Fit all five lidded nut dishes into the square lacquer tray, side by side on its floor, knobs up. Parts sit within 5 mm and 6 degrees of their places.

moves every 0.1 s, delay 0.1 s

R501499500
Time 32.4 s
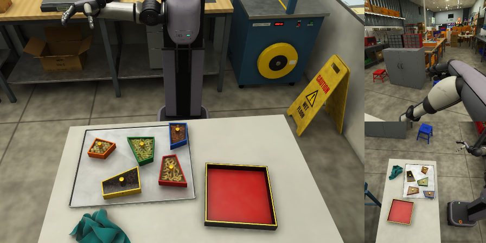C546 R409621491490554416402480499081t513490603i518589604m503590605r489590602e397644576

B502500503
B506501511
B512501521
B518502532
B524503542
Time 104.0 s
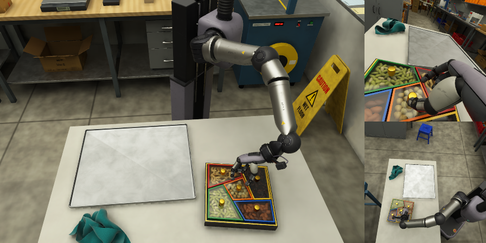C546 R551699377473585454410495543025t513513604i513564606m506538556r492534551e575634455

R490468547r500500503e508459541
R490475547e505465539
R491481541m500500501
R493485533
R495489524
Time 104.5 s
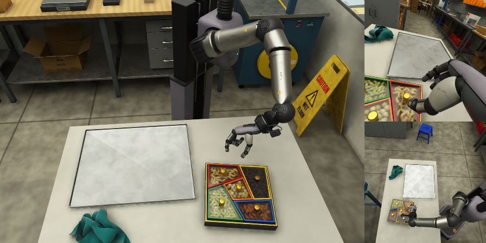C546 R547685397473584454410495543026t512513604i513566606m506537562r492534555e578614475

R497493517
R498496510
hold
hold
hold
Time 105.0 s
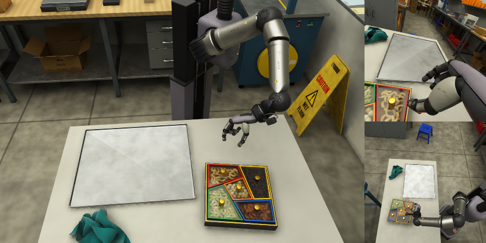C546 R546682403473585454410495544026t512513604i513566606m506537562r492534555e579612479

hold
hold
R501499501
R501500501
hold
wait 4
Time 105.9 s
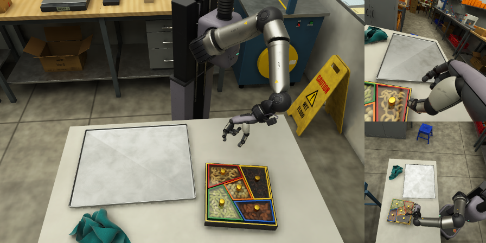C546 R546683403473585454410495544026t512513604i513566606m506537562r492534555e579613479

hold
hold
hold
hold
hold
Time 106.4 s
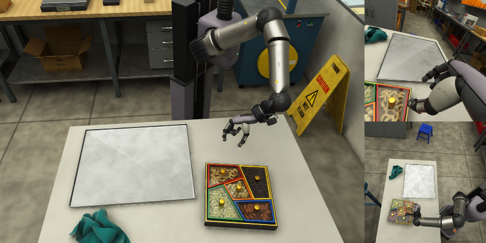C546 R546683403473585454410495544026t512513604i513566606m506537562r492534555e579613479

done
